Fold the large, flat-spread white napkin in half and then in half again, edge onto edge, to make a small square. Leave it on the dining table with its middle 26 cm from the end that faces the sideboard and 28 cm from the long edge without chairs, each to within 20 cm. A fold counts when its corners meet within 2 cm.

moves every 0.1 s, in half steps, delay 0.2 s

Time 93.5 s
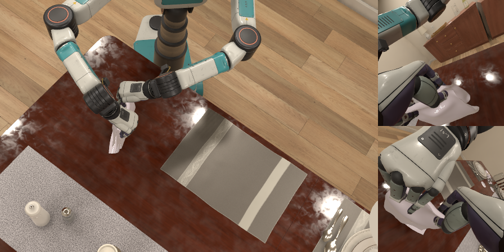C565 R486844401481598502597519488000t515535622i521552620m504550624r487548620l472550606e434800470 L487844427481598502597520489001t514464622i521448620m504449623r487452619l472425608e587803465

hold
hold
hold
hold
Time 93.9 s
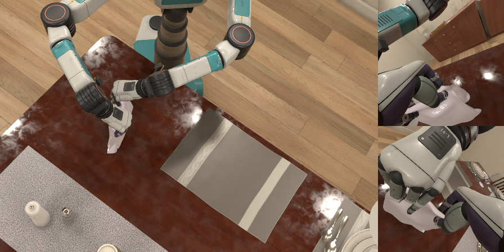C565 R483843401483598502598517488000t515535622i521552620m504550624r487548620l472550606e432800472 L484843427482598502598518488001t514464622i521448620m504449623r487452619l472425608e583803465

hold
R501498502
hold
hold
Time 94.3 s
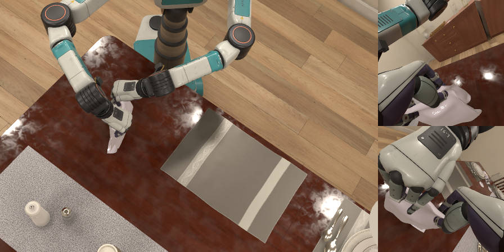C565 R483844401482598502598518488000t515535622i521552620m504550624r487548620l472550606e432800471 L484843427482598502598518488001t514464622i521448620m504449623r487452619l472425608e583803465

hold
hold
hold
hold
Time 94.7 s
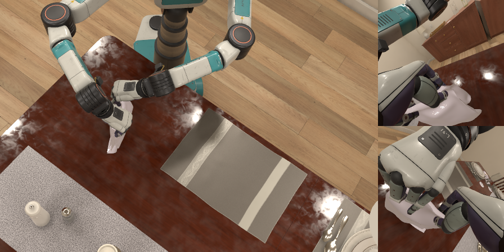C565 R483843401482598502598518488000t515535622i521552620m504550624r487548620l472550606e432800472 L484843427482598502598518488001t514464622i521448620m504449623r487452619l472425608e583803465

hold
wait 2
R500498500500498500500 L496498501499496498500
R500498500500494500500 L492496501500494500500
R500498500500492500500 L485492501500492500500
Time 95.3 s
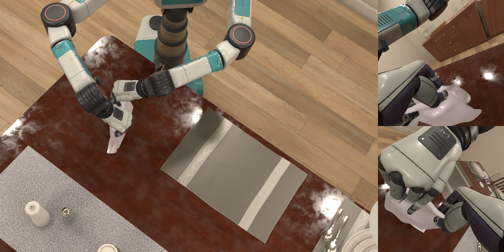C565 R483843401482598502598518488000t515535622i521552620m504550624r487548620l472550606e432800472 L484843427482598502598518488001t514464622i521448620m504449623r487452619l472425608e583803465

R501500502500490500500 L479492502500490500500
R499500503500488500500 L475494501500488500500
R499498503500486500500 L475496501500488500500
R499498503500488500500 L478500500500488500500
